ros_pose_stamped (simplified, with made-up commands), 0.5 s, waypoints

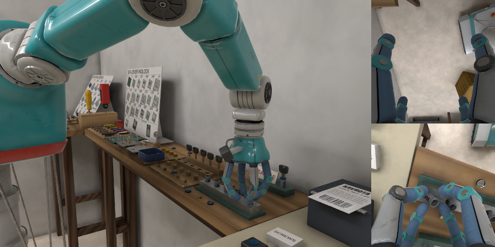R 300 -572 36, -1 0 -100, 69 72 -1, 26, tips 0 -20 123, 20 0 123, 0 19 123, -20 0 123. L 269 502 237, 0 0 -100, 42 -91 0, 126, tips 0 73 123, 73 0 123, 0 -73 123, -73 0 123. Base. Camera -240 -864 294, 75 64 -18, 65 -76 0
right_pose: {position: {x: 0.3005, y: -0.5720, z: 0.0358}, orientation: {x: -0.372, y: -0.928, z: 0.004, w: 0.005}}
right_gripper: {position: 0.0258}
right_thumb: {thumb_x: 0.0000, thumb_y: -0.0198, thumb_z: 0.1230}
right_index: {index_x: 0.0198, index_y: 0.0000, index_z: 0.1231}
right_middle: {middle_x: 0.0000, middle_y: 0.0194, middle_z: 0.1228}
right_ring: {ring_x: -0.0197, ring_y: 0.0000, ring_z: 0.1228}
left_pose: {position: {x: 0.2689, y: 0.5023, z: 0.2369}, orientation: {x: -0.976, y: -0.217, z: 0.000, w: 0.002}}
left_gripper: {position: 0.1261}
left_thumb: {thumb_x: 0.0000, thumb_y: 0.0726, thumb_z: 0.1232}
left_index: {index_x: 0.0727, index_y: 0.0000, index_z: 0.1233}
left_middle: {middle_x: 0.0000, middle_y: -0.0728, middle_z: 0.1231}
left_ring: {ring_x: -0.0728, ring_y: 0.0000, ring_z: 0.1231}
base: {forward: 0.0000, left: 0.0000, turn_left: 0.000}

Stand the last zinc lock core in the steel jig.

right_pose: {position: {x: 0.3004, y: -0.5717, z: 0.0355}, orientation: {x: -0.372, y: -0.928, z: 0.004, w: 0.005}}
right_gripper: {position: 0.0141}
right_thumb: {thumb_x: 0.0000, thumb_y: -0.0121, thumb_z: 0.1231}
right_index: {index_x: 0.0126, index_y: 0.0000, index_z: 0.1233}
right_middle: {middle_x: 0.0000, middle_y: 0.0137, middle_z: 0.1229}
right_ring: {ring_x: -0.0141, ring_y: 0.0000, ring_z: 0.1229}
left_pose: {position: {x: 0.2690, y: 0.5023, z: 0.2368}, orientation: {x: -0.976, y: -0.217, z: 0.001, w: 0.002}}
left_thumb: {thumb_x: 0.0000, thumb_y: 0.0727, thumb_z: 0.1231}
left_index: {index_x: 0.0724, index_y: 0.0000, index_z: 0.1227}
